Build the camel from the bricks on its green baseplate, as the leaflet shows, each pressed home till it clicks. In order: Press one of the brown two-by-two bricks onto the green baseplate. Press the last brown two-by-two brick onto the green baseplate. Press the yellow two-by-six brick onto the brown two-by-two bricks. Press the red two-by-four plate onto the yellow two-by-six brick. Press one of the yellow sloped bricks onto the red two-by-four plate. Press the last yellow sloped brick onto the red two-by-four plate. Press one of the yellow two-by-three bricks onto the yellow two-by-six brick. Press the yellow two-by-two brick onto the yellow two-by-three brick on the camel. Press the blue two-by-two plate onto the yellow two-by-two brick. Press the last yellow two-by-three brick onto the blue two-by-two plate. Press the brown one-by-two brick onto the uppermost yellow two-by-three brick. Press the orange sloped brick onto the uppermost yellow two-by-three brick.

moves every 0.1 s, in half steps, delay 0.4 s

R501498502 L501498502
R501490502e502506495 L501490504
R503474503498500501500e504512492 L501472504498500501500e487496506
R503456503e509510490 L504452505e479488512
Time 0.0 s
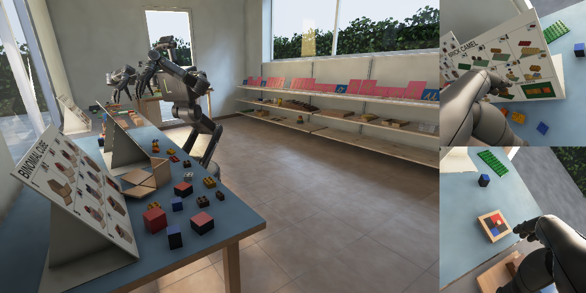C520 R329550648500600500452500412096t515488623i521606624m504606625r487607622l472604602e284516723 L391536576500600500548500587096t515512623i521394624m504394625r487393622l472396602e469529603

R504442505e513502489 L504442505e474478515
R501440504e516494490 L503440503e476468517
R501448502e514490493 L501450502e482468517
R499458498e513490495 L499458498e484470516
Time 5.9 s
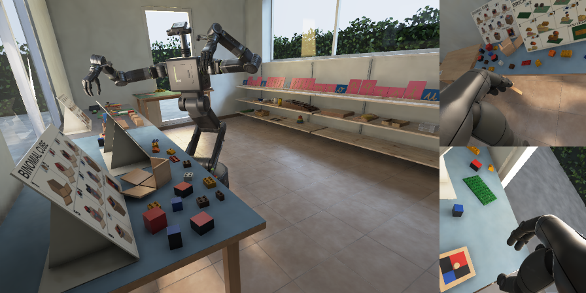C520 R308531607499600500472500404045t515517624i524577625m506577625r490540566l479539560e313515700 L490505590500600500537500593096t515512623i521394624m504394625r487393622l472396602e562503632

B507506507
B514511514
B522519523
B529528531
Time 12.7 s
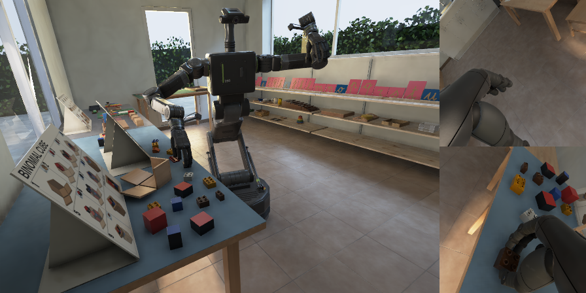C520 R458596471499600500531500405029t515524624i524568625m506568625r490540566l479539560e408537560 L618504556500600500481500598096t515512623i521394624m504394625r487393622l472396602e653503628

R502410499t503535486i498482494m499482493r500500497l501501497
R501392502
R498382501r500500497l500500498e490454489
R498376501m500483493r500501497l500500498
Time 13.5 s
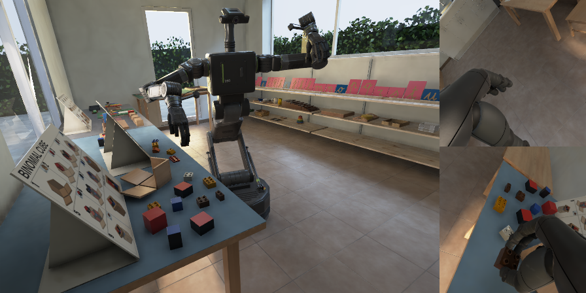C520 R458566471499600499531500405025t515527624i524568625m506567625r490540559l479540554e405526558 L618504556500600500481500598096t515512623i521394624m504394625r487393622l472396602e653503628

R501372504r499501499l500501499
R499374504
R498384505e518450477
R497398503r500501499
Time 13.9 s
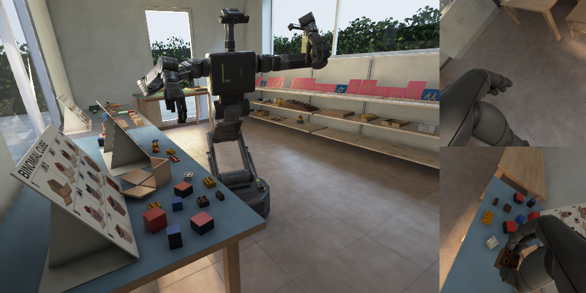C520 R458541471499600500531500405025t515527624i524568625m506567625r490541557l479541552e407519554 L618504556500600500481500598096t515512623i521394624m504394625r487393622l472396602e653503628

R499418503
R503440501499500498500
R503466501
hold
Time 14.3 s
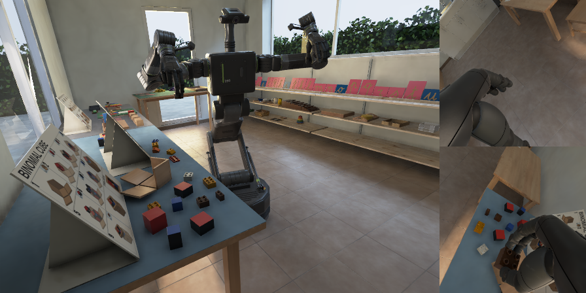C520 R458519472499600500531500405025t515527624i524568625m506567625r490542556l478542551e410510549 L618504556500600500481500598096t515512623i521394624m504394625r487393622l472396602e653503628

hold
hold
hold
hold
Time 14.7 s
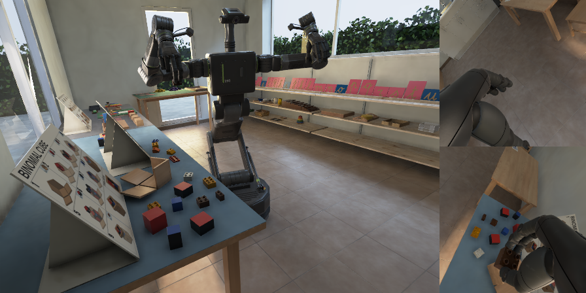C520 R459511472500600499531499405025t515527624i524568625m506567625r490542556l478542551e412506547 L618504556500600500481500598096t515512623i521394624m504394625r487393622l472396602e653503628

R498498501
hold
hold
R499498503
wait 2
B502497497
B507489489
B514478477
B522466465
B528456454
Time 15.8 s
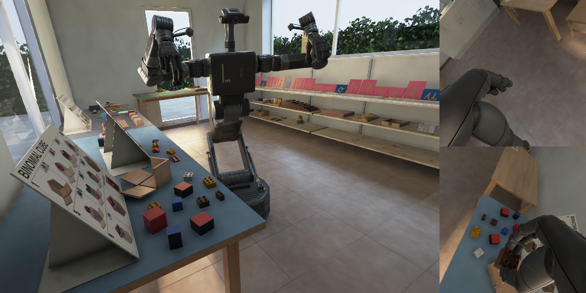C520 R458511472500600499531499405025t515527624i524568625m506567625r490542556l478542551e412506547 L618504556500600500481500598096t515512623i521394624m504394625r487393622l472396602e653503627

B532449448
B533445444
B534444444
B532448446
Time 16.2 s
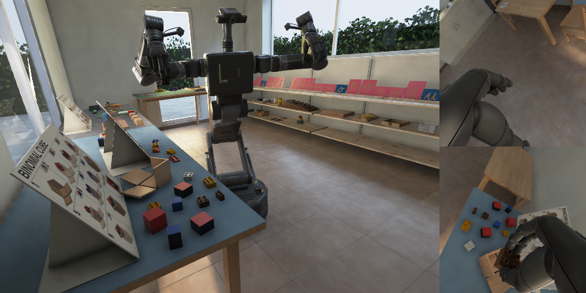C520 R439510469499600499524499403025t515527624i524568625m506567625r490542556l478542551e394506547 L604504541500600499488501599096t515512623i521394624m504394625r487393622l472396602e641503604

B529453451
B524461459
B518471471
B511483483
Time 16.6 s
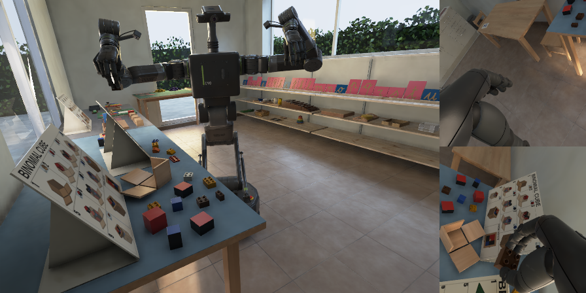C520 R393511464500600500508500400025t515527624i524568625m506567625r490542556l478542551e362506550 L568504510500600500504500600096t515512623i521394624m504394625r487393622l472396602e616503568

hold
R510494503501500502500
hold
hold
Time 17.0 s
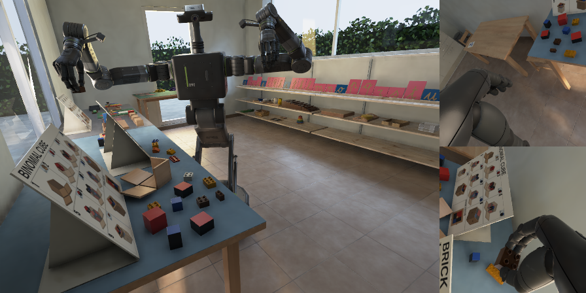C520 R363512467500600499498499400025t515527624i524568625m506567625r490542556l478542551e344506554 L541504493501600500514500599096t515512623i521394624m504394625r487393622l472396602e599503550

hold
hold
hold
hold
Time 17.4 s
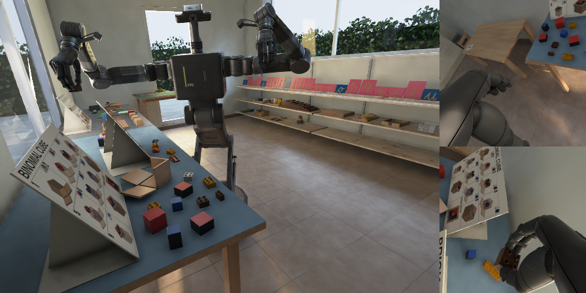C520 R364510468499600500497499400025t515527624i524568625m506567625r490542556l478542551e345506554 L542504493500600500514500599096t515512623i521394624m504394625r487393622l472396602e599503549

hold
R489512512500504500500
R474528524500508500500
R453548541500512500500
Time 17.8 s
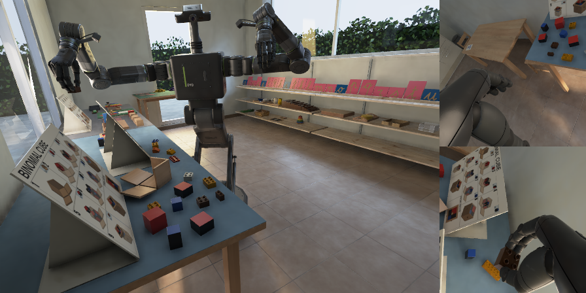C520 R363511467500600500497500400025t515527624i524568625m506567625r490542556l478542551e345506554 L541504493500600500515500599096t515512623i521394624m504394625r487393622l472396602e599503549

R438560553500514500500
R427576565500518500500
R425584570500520500500
R421586573500522500500t504535485r500501500
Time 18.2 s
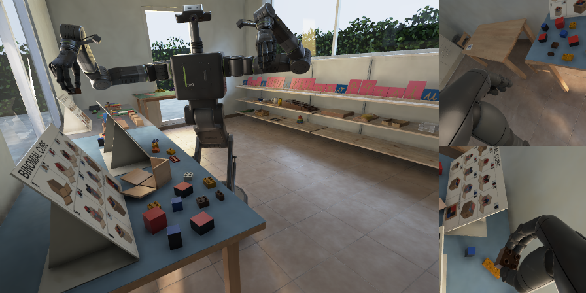C520 R360515470499600500494500400025t515527624i524568625m506567625r490542556l478542551e342509559 L542504493500600500515500599096t515512623i521394624m504394625r487393622l472396602e599503549

R421584571500522500500
R420584569500522500500
R421584565500520500500
R423586564502522499500
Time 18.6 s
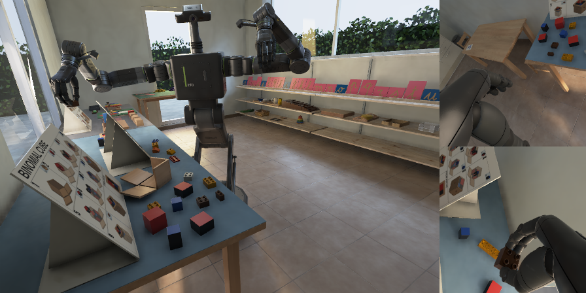C520 R346530482499600500482500402025t515527624i524568625m506567625r490542556l478542551e334513579 L541504493500600500515500599096t515512623i521394624m504394625r487393622l472396602e599503549

R423586566502522499500
R423584566500522500500
R421584565498522501500
R421586565500522500500
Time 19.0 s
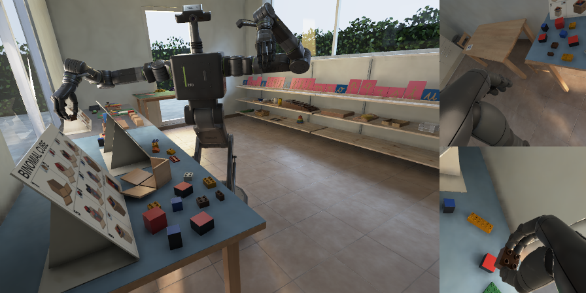C520 R331547495499600500468500405025t515527624i524568625m506568625r490543556l478542551e332508598 L541504493500600500515500599096t515512623i521394624m504394625r487393622l472396602e599503549

R425584564500522500500
R426586568501520502500
R426588569501520502500
R439578557501518502500
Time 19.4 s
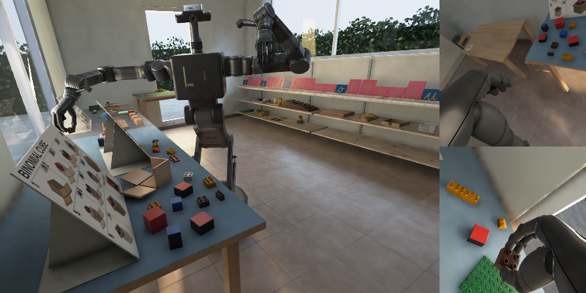C520 R316564508500600500454500411025t515527624i524568625m506568625r490543556l478542551e332501608 L541504493500600500515500599096t515512623i521394624m504394625r487393622l472396602e599503549

R454566539500514500500
R477550519
R492536507
R502518499
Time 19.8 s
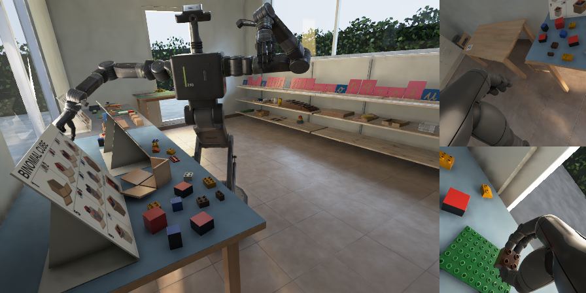C520 R301581522500600500442500418025t515527624i524568625m506568625r490543556l478542551e333499611 L541504493500600500515500599096t515512623i521394624m504394625r487393622l472396602e599503549

hold
hold
hold
hold
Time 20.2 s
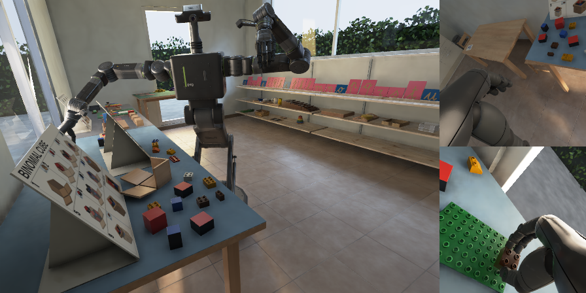C520 R297590526500600500439500421025t515527624i524568625m506568625r490543556l478542551e332501609 L541504493500600500515500599096t515512623i521394624m504394625r487393622l472396602e599503549

hold
R501498496
hold
hold
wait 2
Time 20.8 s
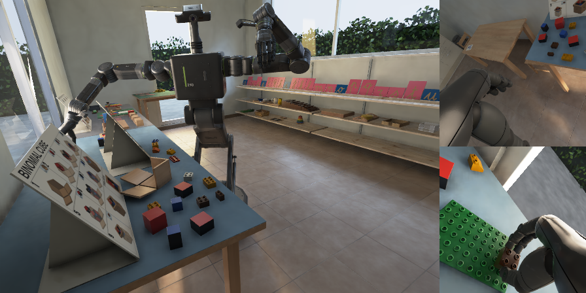C520 R297591525500600500439500421025t515527624i524568625m506568625r490543556l478542551e332502609 L541504493500600500515500599096t515512623i521394624m504394625r487393622l472396602e599503549

R501498496
R501500491498498501500
R501500489
R501502491497498499500
R500504494
R501508496
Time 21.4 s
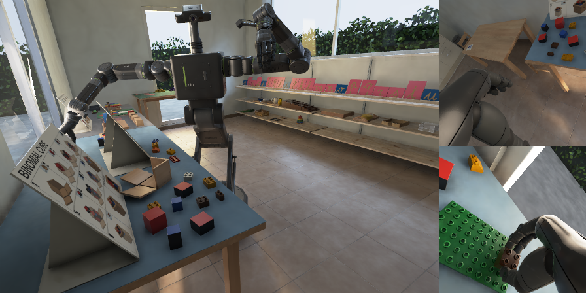C520 R297591525500600500439500421025t515527624i524568625m506568625r490543556l478542551e332502608 L541504493500600500515500599096t515512623i521394624m504394625r487393622l472396602e599503549

R500510500
R502510499
R502510499
R502510499
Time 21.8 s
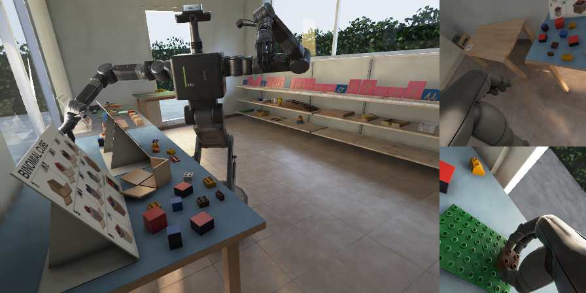C520 R297592523500600499440499420025t515527624i524568625m506568625r490543556l478542551e332504607 L541504493500600500515500599096t515512623i521394624m504394625r487393622l472396602e599503549

R500510500
R500514500
R500518500
R500522500
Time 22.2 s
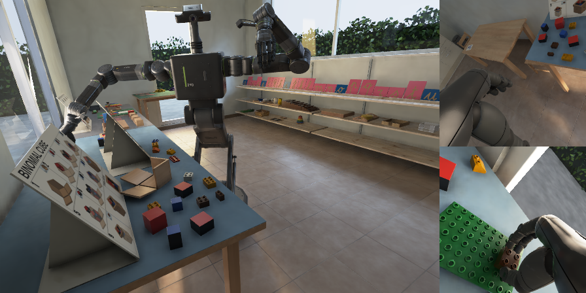C520 R297594523500600499440499420025t515527624i524568625m506567625r490543556l478542551e332505607 L541504493500600500515500599096t515512623i521394624m504394625r487393622l472396602e599503549

R500522500
R500524500
hold
R500524500
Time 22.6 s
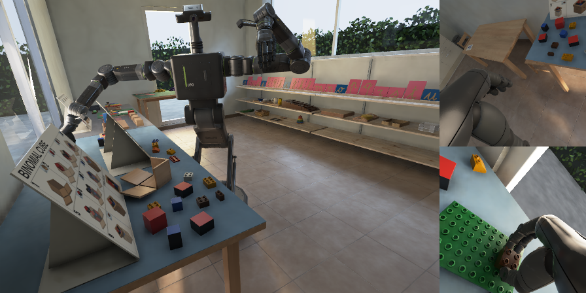C520 R297595523500600498440499420025t515527624i524567625m506567624r490543556l478542551e332505606 L542504493500600500515500599096t515512623i521394624m504394625r487393622l472396602e599503549

R497504497500500500500
hold
hold
hold
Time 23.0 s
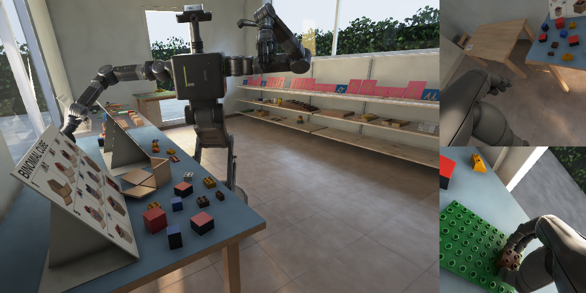C520 R297595523499600498440498420025t515527624i524567625m506567624r490543556l478542551e332506606 L542504494500600500515500599096t515512623i521394624m504394625r487393622l472396602e599503549

hold
R500488500
R498470501
R499444503500500500500
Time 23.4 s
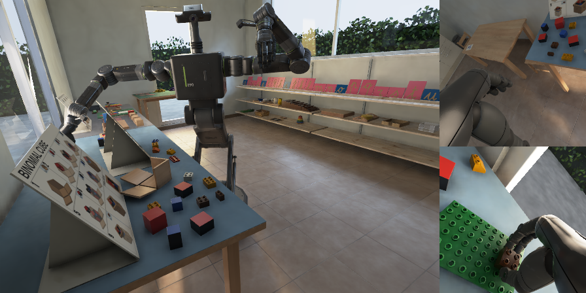C520 R296594522500600498440498420025t515527624i524567625m506567624r490543556l478542551e332505606 L541504493500600500515500599096t515512623i521394624m504394625r487393622l472396602e599503549

R502426512
R503406539500498500500
R502398567
R501414601502496499500
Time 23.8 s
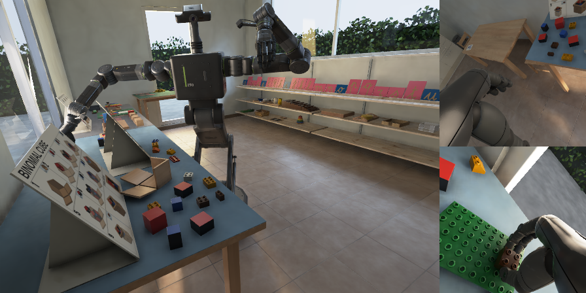C520 R296591523500600498440498420025t515527624i524567625m506567624r490543556l478542551e332503608 L541504493500600500515500599096t515512623i521394624m504394625r487393622l472396602e599503549

R500442625502496499500e542406574
R498472638502496499500e545430577
R495488639502496499500e547464588
R493498640502494499500e546498598
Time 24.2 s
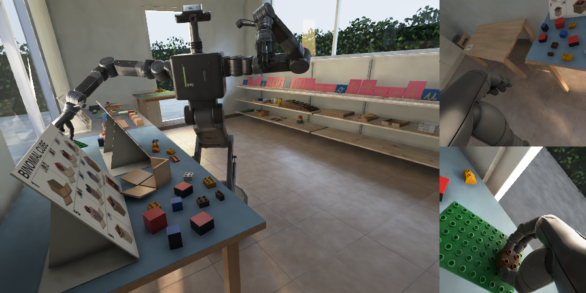C520 R296574531499600498440498420025t515527624i524567625m506567624r490543556l478542551e336486619 L541504493500600500515500599096t515512623i521394624m504394625r487393622l472396602e599503549

R494502637502494499500e549526606
R498508625
R500518610504496499500
R502526580502496499500
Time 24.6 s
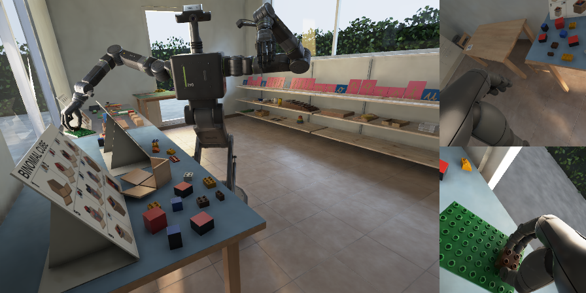C520 R296569558499600499443499418025t515527624i524567625m506567624r490543556l478542551e345477635 L541504493500600500515500599096t515512623i521394624m504394625r487393622l472396602e599503549

R501530552
R500522525502498499500
R499508509
hold
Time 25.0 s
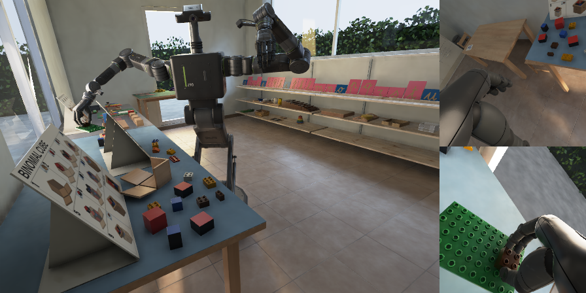C520 R295571582499600500445499416025t515527624i524567625m506567624r490543556l478542551e355485652 L541504494500600500515500599096t515512623i521394624m504394625r487393622l472396602e599503549

hold
hold
B502505496
B506513489
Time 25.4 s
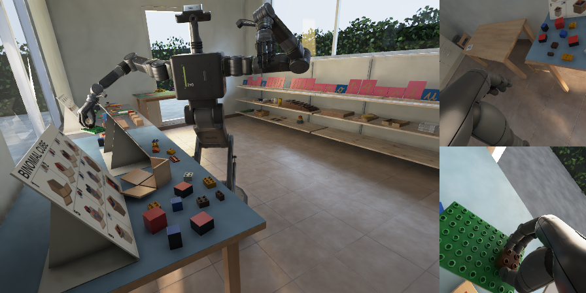C520 R295575587500600500446500416025t515527624i524567625m506567624r490543556l478542551e356488654 L541504493500600500515500599096t515512623i521394624m504394625r487393622l472396602e599503549

B510523480
B515532472
B519541465
B523548459
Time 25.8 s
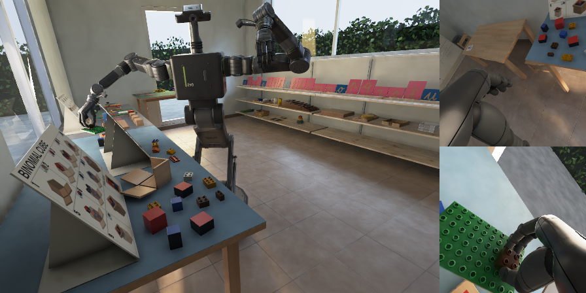C520 R296576588500600500445500416025t515527624i524567625m506567624r490543556l478542551e358487654 L541504492501600499516501599096t515512623i521394624m504394625r487393622l472396602e600503546

B525554453
B528559448
B531562445
B532564444
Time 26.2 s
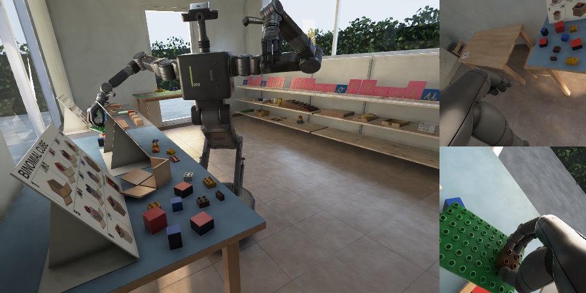C520 R314575596500600501436500423025t515527624i524567625m506567624r490543556l478542551e378487654 L547504472500600500527500596096t515512623i521394624m504394625r487393622l472396602e609503525

B532565443
B531564444
B531562445
B529559449
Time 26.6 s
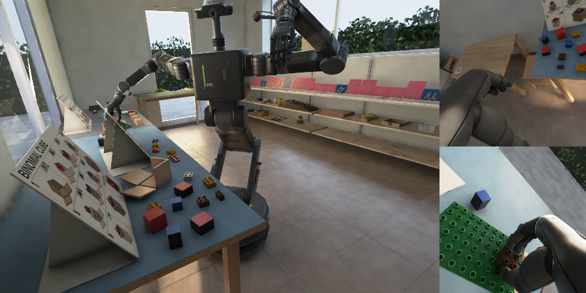C520 R335575603500600500426500432025t515527624i524567625m506567624r490543556l478542551e410487652 L549504449500600499539500592096t515512623i521394624m504394625r487393622l472396602e619503488

B526554454
B522547459
B518538466
B514530473
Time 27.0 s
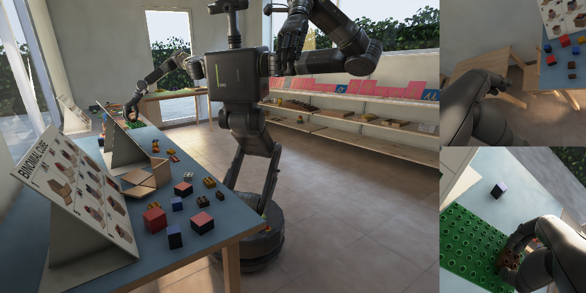C520 R361575607500600501417500445025t515527624i524567625m506567624r490543556l478542551e442488644 L548504422500600500553500585096t515512623i521394624m504394625r487393622l472396602e623503450

B509521482
B505512490
hold
hold
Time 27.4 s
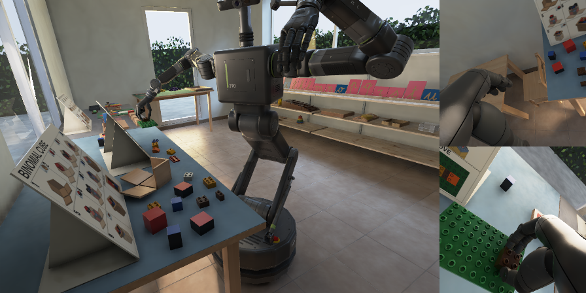C520 R378574607499600501412500453025t515527624i524567625m506567624r490543556l478542551e463488636 L545504404500600500562500579096t515512623i521394624m504394625r487393622l472396602e622503424

hold
hold
hold
hold
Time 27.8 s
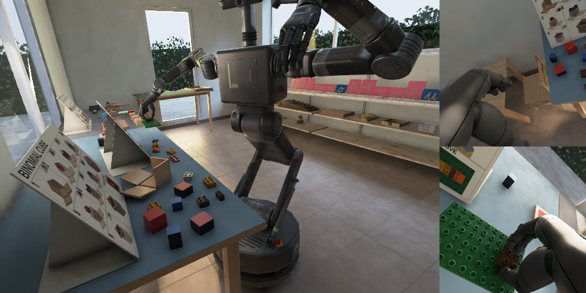C520 R380575607500600501411500455025t515527624i524567625m506567624r490543556l478542551e466488634 L544504402500600500563500578096t515512623i521394624m504394625r487393622l472396602e622503420

hold
hold
hold
R499510498
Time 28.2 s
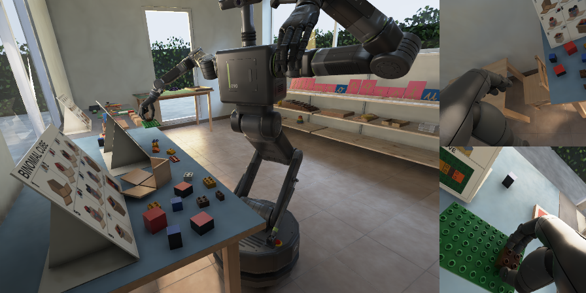C520 R380575607500600501411500455025t515527624i524567625m506567624r490543556l478542551e466488634 L544504402500600500563500578096t515512623i521394624m504394625r487393622l472396602e622503420

R496524495
R491546492498498501500
R489558491496498501500
R491558492
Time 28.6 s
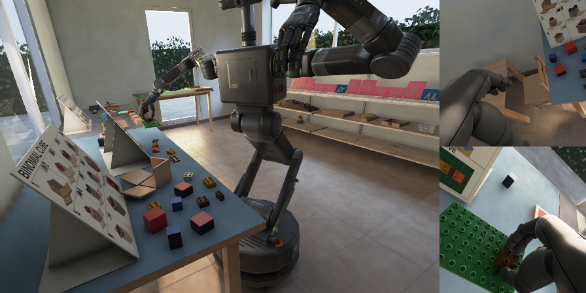C520 R380575607500600501411500455025t515527624i524567625m506567624r490543556l478542551e466488634 L544504402500600499563500578096t515512623i521394624m504394625r487393622l472396602e622503420

R494548494499500503500
R497534497
R499522496
R499510498
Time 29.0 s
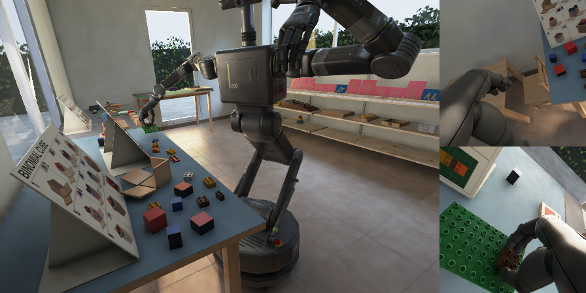C520 R378586606499600499411499454025t515527624i524567625m506567624r490543556l478542551e462495634 L544504402500600500563500578096t515512623i521394624m504394625r487393622l472396602e622503420

hold
hold
hold
R501500497
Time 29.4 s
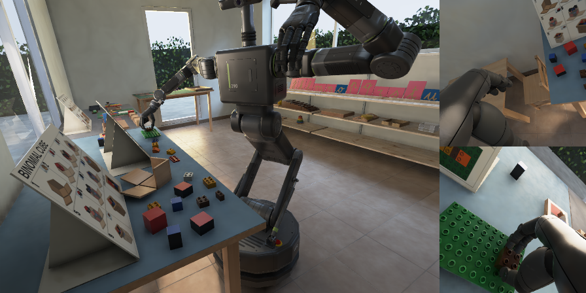C520 R378591606498600499411498454025t515527624i524567625m506567624r490543556l478542551e460499634 L544504402500600500563500578096t515512623i521394624m504394625r487393622l472396602e622503420

R502504499
R501508497
R499510498
R499510496
R499510498
R499508498
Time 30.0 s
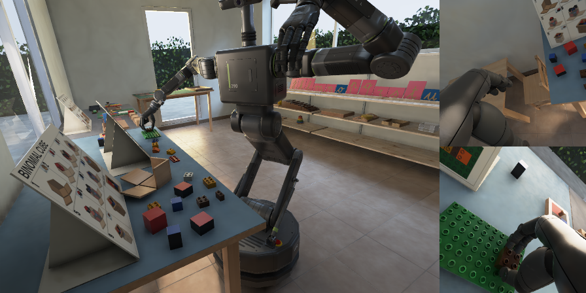C520 R378592606498600499411498454025t515527624i524567625m506567624r490543556l478542551e460500634 L544504402500600499563500578096t515512623i521394624m504394625r487393622l472396602e622503420

hold
R499498498
hold
hold
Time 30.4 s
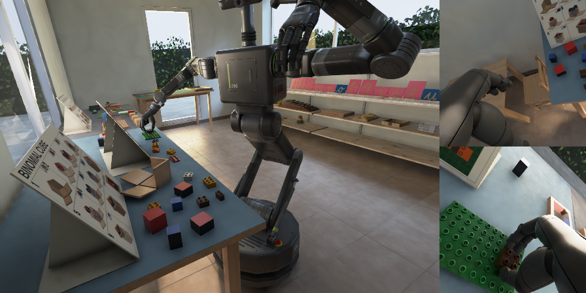C520 R378594606498600499411498454025t515527624i524567625m506567625r490543556l478542551e460501634 L544504402500600500563500578096t515512623i521394624m504394625r487393622l472396602e622503420

hold
hold
hold
Rt503529489i498486496m499486494
